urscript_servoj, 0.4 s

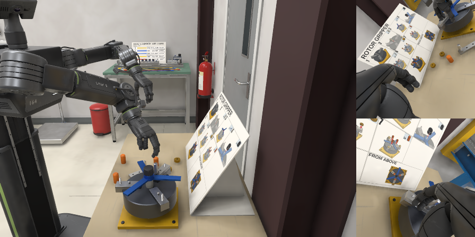R joints 103 21 -118 95 63 -75 109, 581 -89 138, 0 -2 -100, 89 -45 1, 56, tips 13 4 104, 20 73 105, 6 74 105, -9 34 52, -18 33 49. L joints 104 75 -102 133 72 -58 38, 443 220 213, 0 0 -100, -90 43 0, 55, tips 13 -5 104, 20 -73 106, 6 -73 105, -8 -34 56, -18 -33 50. Torso joints 734. Base. Camera 863 -754 542, -24 90 -38, 97 25 -1
servoj([1.8037, 0.3596, -2.0654, 1.6562, 1.0938, -1.3071, 1.9001]) # right
rq_move(77) # right
set_thumb([0.013, 0.004, 0.104]) # right
set_index([0.020, 0.073, 0.105]) # right
set_middle([0.006, 0.074, 0.105]) # right
set_ring([-0.009, 0.034, 0.052]) # right
set_little([-0.018, 0.033, 0.049]) # right
servoj([1.8171, 1.3142, -1.7768, 2.3130, 1.2541, -1.0127, 0.6654]) # left
rq_move(81) # left
set_thumb([0.013, -0.005, 0.104]) # left
set_index([0.020, -0.073, 0.106]) # left
set_middle([0.006, -0.073, 0.105]) # left
set_ring([-0.008, -0.034, 0.056]) # left
set_little([-0.018, -0.033, 0.050]) # left
set_torso([0.734])
set_base([0.000, 0.000, 0.0000])

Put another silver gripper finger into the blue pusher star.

servoj([1.8491, 0.1832, -2.2347, 1.8177, 1.1899, -1.3513, 2.3964]) # right
rq_move(76) # right
set_thumb([0.013, 0.005, 0.104]) # right
set_middle([0.006, 0.073, 0.105]) # right
set_ring([-0.009, 0.034, 0.055]) # right
set_little([-0.017, 0.033, 0.050]) # right
servoj([1.8172, 1.3117, -1.7767, 2.3107, 1.2540, -1.0126, 0.6658]) # left
rq_move(79) # left
set_index([0.020, -0.074, 0.106]) # left
set_middle([0.005, -0.073, 0.105]) # left
set_base([0.000, 0.000, -0.0003])
